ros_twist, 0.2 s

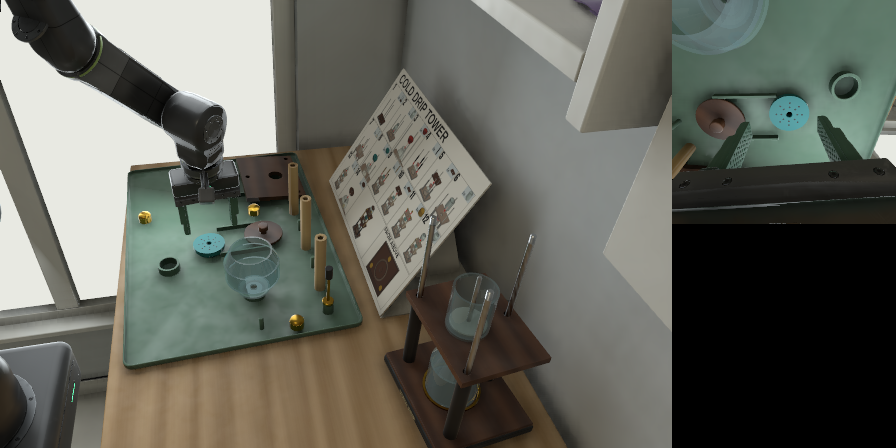R 391 341 81, 0 12 -99, -99 -11 -1, 75. Base. Camera 416 -498 734, 19 76 -62, 97 -22 3

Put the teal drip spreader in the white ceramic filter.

twist: {linear: {x: -0.024, y: 0.031, z: -0.069}, angular: {x: 0.00, y: 0.01, z: 0.03}}
gripper: {position: 0.075}
cmd_vel: {linear: {x: 0.000, y: 0.000}, angular: {z: 0.00}}
